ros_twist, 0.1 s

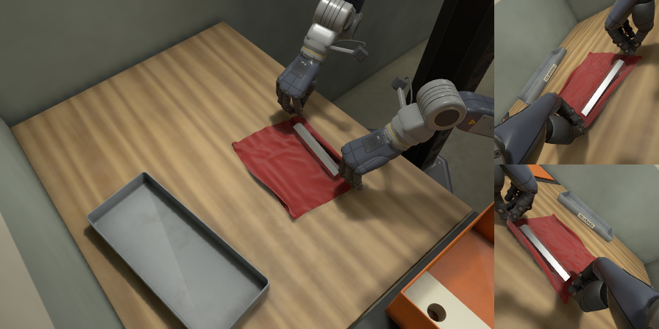R 449 -78 856, 0 0 -100, 99 14 0, 0, tips 13 46 121, 22 47 125, 3 47 124, -12 49 122, -28 51 110. L 477 138 857, -1 1 -100, -87 50 1, 0, tips 16 -40 125, 22 -52 126, 5 -50 126, -13 -47 122, -28 -48 110. Base. Camera 927 405 1574, -32 -49 -81, -80 60 -5

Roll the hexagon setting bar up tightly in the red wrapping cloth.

right_twist: {linear: {x: 0.000, y: 0.000, z: 0.000}, angular: {x: 0.00, y: 0.00, z: -0.04}}
right_gripper: {position: 0.000}
right_thumb: {thumb_x: 0.000, thumb_y: 0.000, thumb_z: 0.000}
right_index: {index_x: 0.000, index_y: 0.000, index_z: 0.000}
right_middle: {middle_x: 0.000, middle_y: 0.000, middle_z: 0.000}
right_ring: {ring_x: 0.000, ring_y: 0.000, ring_z: 0.000}
right_little: {little_x: 0.000, little_y: 0.000, little_z: 0.000}
left_twist: {linear: {x: 0.000, y: 0.000, z: 0.000}, angular: {x: 0.00, y: 0.00, z: 0.00}}
left_gripper: {position: 0.000}
left_thumb: {thumb_x: 0.000, thumb_y: 0.000, thumb_z: 0.000}
left_index: {index_x: 0.000, index_y: 0.000, index_z: 0.000}
left_middle: {middle_x: 0.000, middle_y: 0.000, middle_z: 0.000}
left_ring: {ring_x: 0.000, ring_y: 0.000, ring_z: 0.000}
left_little: {little_x: 0.000, little_y: 0.000, little_z: 0.000}
cmd_vel: {linear: {x: 0.000, y: 0.000}, angular: {z: 0.00}}
